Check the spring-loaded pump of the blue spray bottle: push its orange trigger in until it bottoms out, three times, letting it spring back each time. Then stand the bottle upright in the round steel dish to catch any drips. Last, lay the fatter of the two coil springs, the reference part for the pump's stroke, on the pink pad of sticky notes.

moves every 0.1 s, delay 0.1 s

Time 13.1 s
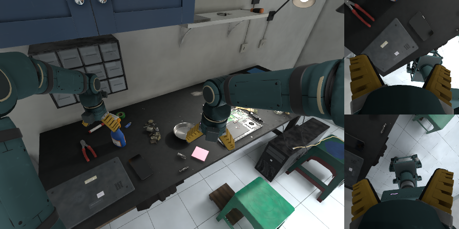C540 R528603337500600499597500476087e561521267 L428616369499600499597500475087e428528294

hold
L499502501503500499500
L496506503507500498500
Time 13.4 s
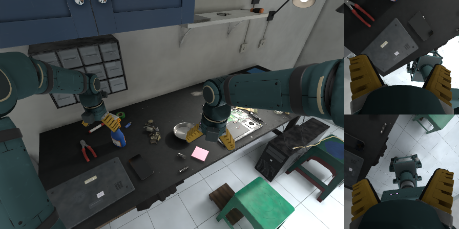C540 R528603337500600499597500476087e561521266 L428616369500600500597500475087e428528294

L494510505511500497500
L492514507515500496500
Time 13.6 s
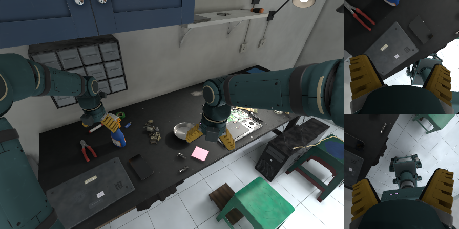C540 R528603337500600499597500476087e561521267 L427618370501600507597500475087e428528294

L491516507517501496500
L490517507518501495500
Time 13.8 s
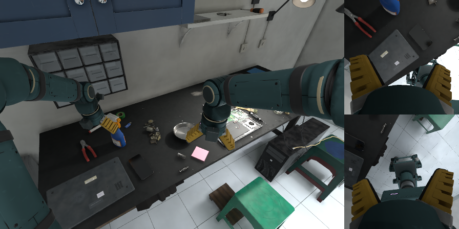C540 R528603337500600499597500476087e561521267 L425621372504598518597500475087e426528292

L490517507518500495500
L489516506518500495500
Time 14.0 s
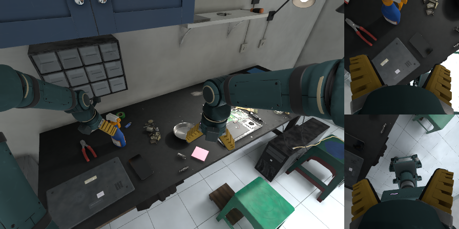C540 R528603337500600499597500476087e561521267 L423626374509594534597500475087e423529291

L490515505517500495500
L491513505515500496500
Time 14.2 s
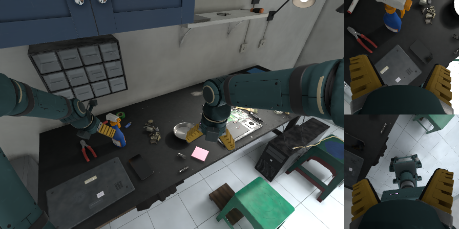C540 R528603337500600499597500476087e561521266 L421629375511590543597500475087e421529290

L494512506513500497500
L495512505512501497500
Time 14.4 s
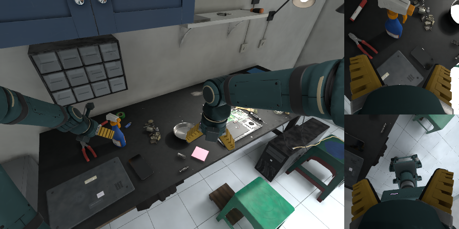C540 R528603337500600499597500476087e561521267 L419632376514583554597500475087e413533289

L495511504512501497500
L494511504512501496500
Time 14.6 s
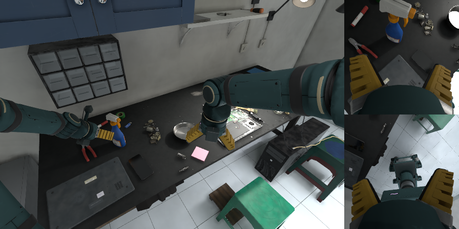C540 R528603337500600499597500476087e561521266 L418634377516579559597500474087e409535288

L494512505513501495500
L494513508515502495500
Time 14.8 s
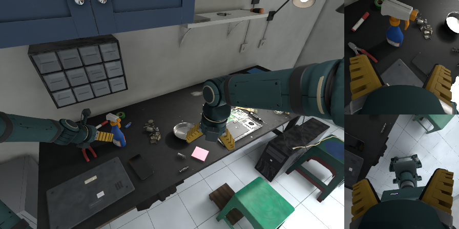C540 R528603337500600499597500476087e561521267 L417637378519571567596500473087e395546284

L494514510517504494500
L494514511518505493500
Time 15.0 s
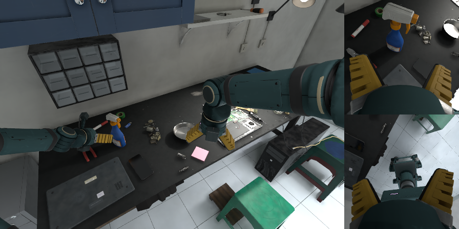C540 R528603337500600499597500476087e561521266 L416639380522565573596500471087e390551282

L494513512518506493500
L496513512517507493500
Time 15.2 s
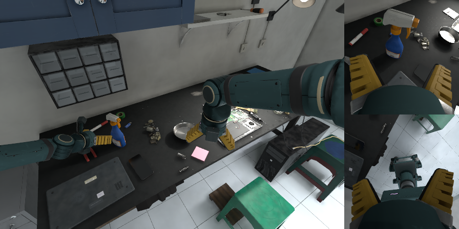C540 R528603337500600499597500476087e561521267 L415642382528553580595499467087e379567277

L497515512516507493500
L497516512516507493500
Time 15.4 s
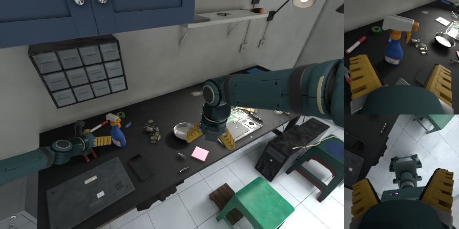C540 R528603337500600499597500476087e561521267 L413645385535541584593499462087e372585273

L497515511516507493500
L498514510515506493500
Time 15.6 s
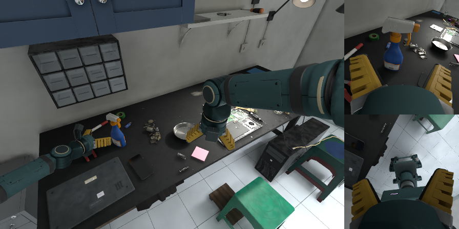C540 R528603337500600499597500476087e561521266 L413648387541530586590499457087e369604269

L499512508513505494500
L499508506510505496500
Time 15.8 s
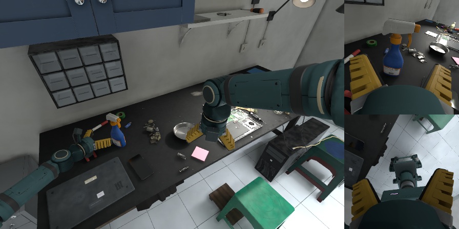C540 R528603337500600499597500476087e561521266 L412651389546518587589499454087e371623266

L499506504507503497500
Le504510501
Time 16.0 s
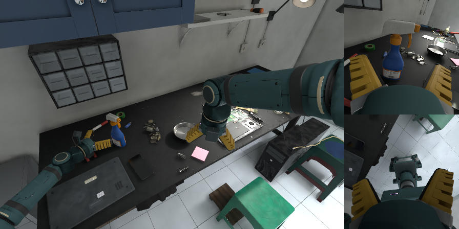C540 R528603337500600499597500476087e561521266 L411652391549511586587500451087e375635266

hold
hold
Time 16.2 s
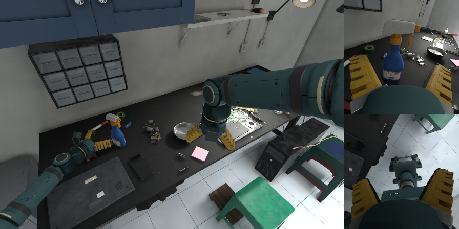C540 R528603337500600499597500476087e561521266 L412653391549509587587500451087e376638266

hold
L504500511
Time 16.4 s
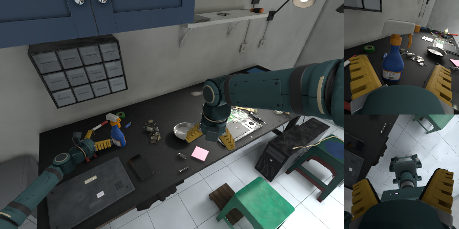C540 R528602337500600499597500476087e561521266 L412653391549509587587500451087e376637266

L509500522500501500500
L512501530
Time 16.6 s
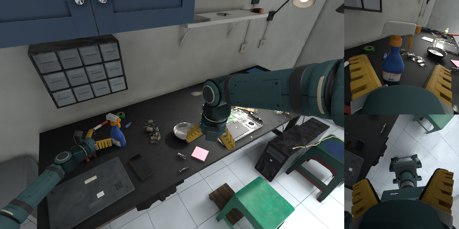C540 R528602337500600500597500476087e561521267 L413653394549509586587500450087e376637268

L513501532
L516501531
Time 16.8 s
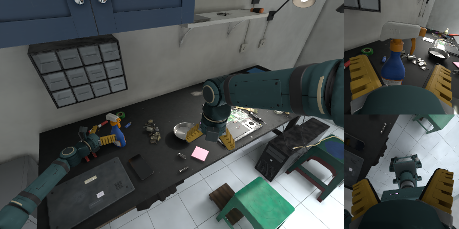C540 R528603337500600499597500476087e561521266 L415653401550509586586500450087e378638274

L517502529
L515503524
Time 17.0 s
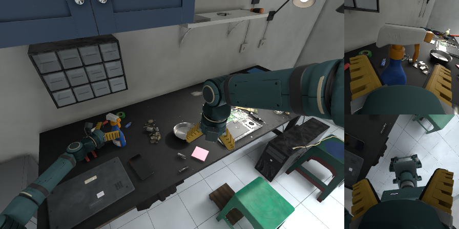C540 R528602337500600500597500476087e561521266 L420653409550509586586500449087e382638285

L511503518
L506501510
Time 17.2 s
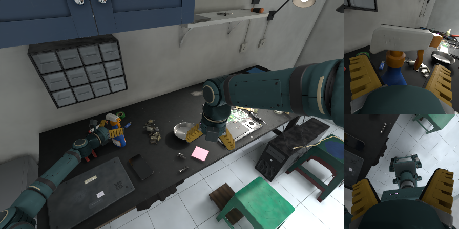C540 R528603337500600499597500476087e561521266 L422654412550509586586500449087e383638287

hold
hold
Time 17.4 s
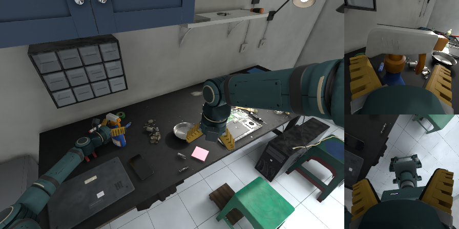C540 R528603337500600499597500476087e561521266 L423654414550509586586500450087e385639290

L500500500500500500460
L500500500500500500460
L500500500500500500460
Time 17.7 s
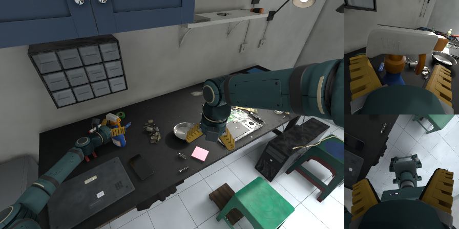C540 R528602337500600499597500476087e561521266 L423654414550509586586500450087e385639290

hold
L500500500500500500460
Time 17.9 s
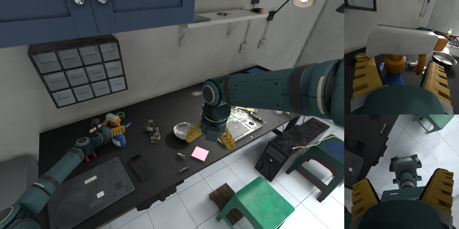C540 R528602337500600499597500476087e561521266 L423654414550509586586500450067e385639290

L500500500500500500474
hold
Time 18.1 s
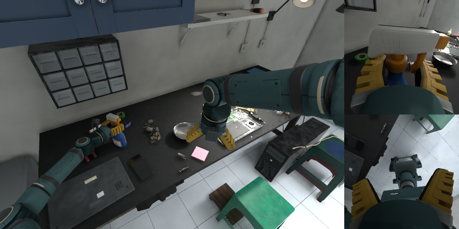C540 R528603337500600499597500476087e561521266 L423654414550509586586501450051e385639290

L500500500
hold
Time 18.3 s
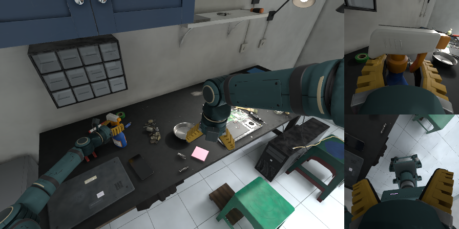C540 R528603337500600499597500476087e561521266 L423654414550509586586501450047e385639290

hold
hold
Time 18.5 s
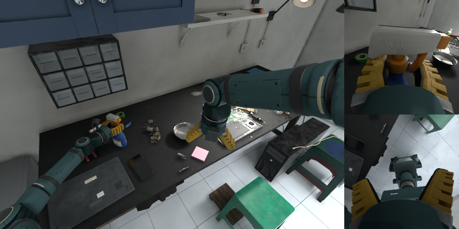C540 R528603337500600499597500476087e561521266 L423654414550509586586501450047e385639290

hold
L500500500499496499500
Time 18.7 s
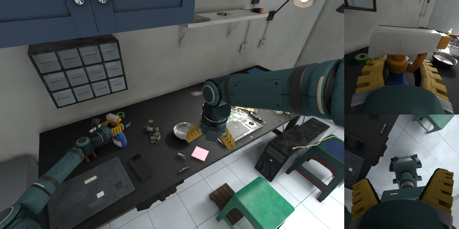C540 R528603337500600499597500476087e561521266 L423654414550509586586501450047e385639290

L500500501499491499500
L500500502500488500500
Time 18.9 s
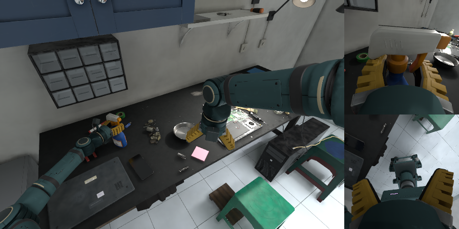C540 R528603337500600499597500476087e561521266 L423654414546509588588501453047e384639289

L499500502500486500500
L499500501500485499500
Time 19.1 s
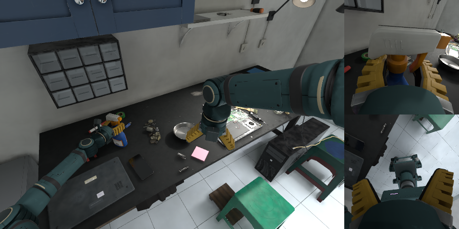C540 R528602337500600499597500476087e561521266 L423654415538509592592501462047e384639289

L499500500499486499500
L500501500499489499500
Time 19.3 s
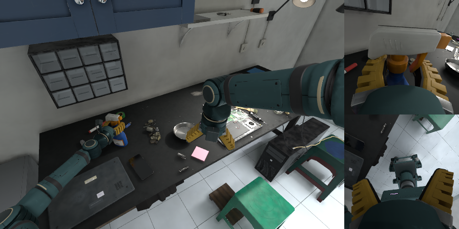C540 R528603337500600499597500476087e561521266 L423654415527509596596501473047e384639288

L500501500499492499500
L500501500500496499500
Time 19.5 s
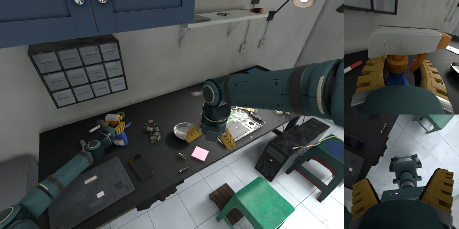C540 R528602337500600499597500476087e561521267 L422654415520509598598501480047e384639289

hold
hold
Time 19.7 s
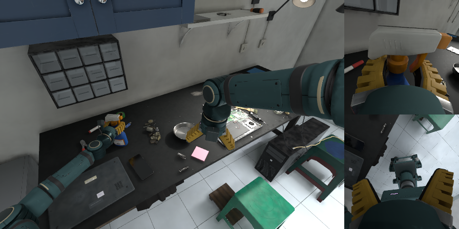C540 R528603337500600499597500476087e561521267 L422654415517509598598501482046e384639289

L500501500499500499524
hold
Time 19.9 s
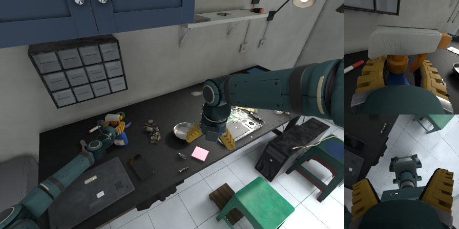C540 R528603337500600499597500476087e561521267 L422654415517509598598501482046e384639289

hold
L500501500500500499500
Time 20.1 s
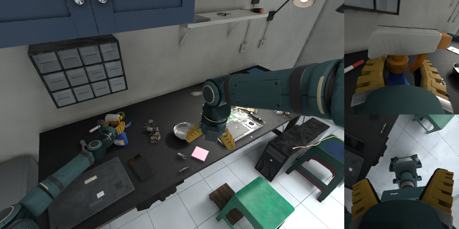C540 R528603337500600499597500476087e561521267 L422654415518510598598501482055e384638289

hold
hold
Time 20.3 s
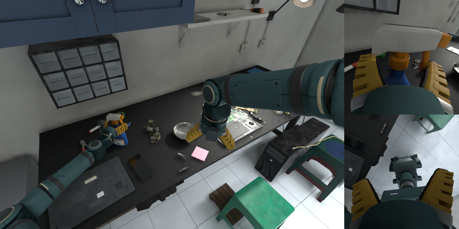C540 R528603337500600499597500476087e561521266 L423654415517510598598500482074e384639289

L500499500500500500460
L500499500500500500460
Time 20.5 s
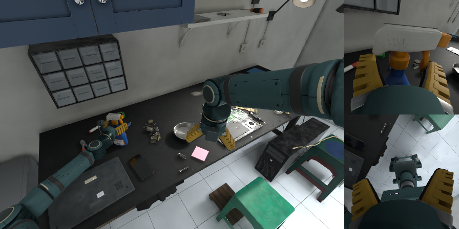C540 R528602337500600499597500476087e561521266 L422654415517510598598500482074e384639289

L500500500500500500460
hold
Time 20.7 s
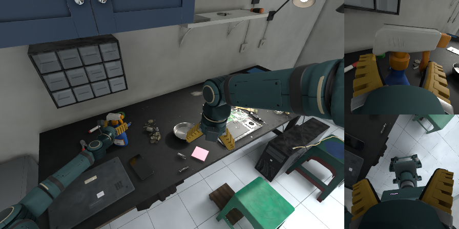C540 R528602337500600499597500476087e561521266 L423654415517510598598500482071e384639289

L500500500500500500462
hold
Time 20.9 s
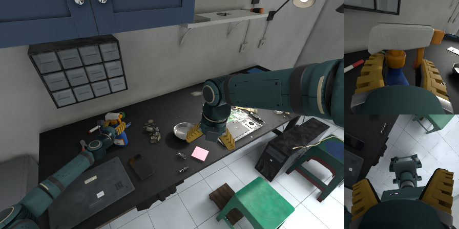C540 R528602337500600499597500476087e561521267 L422654415517510598599501483047e384639289

L501500500500500500529
hold
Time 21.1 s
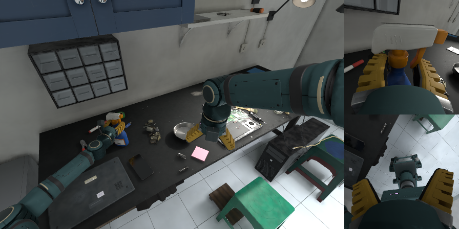C540 R528603337500600499597500476087e561521266 L422654415517510598598501483046e384639289

hold
L500500500500500499500
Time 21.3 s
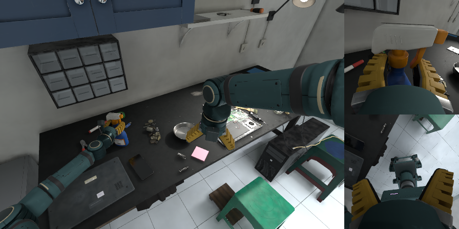C540 R528602337500600499597500476087e561521266 L423654415517510598598501483049e384638289

hold
hold
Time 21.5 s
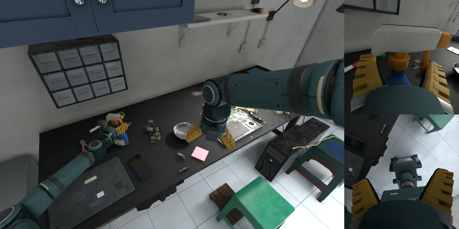C540 R528602337500600499597500476087e561521266 L423654415517510598598501483074e384639289

L499500501500500500460
L499500501500500500460
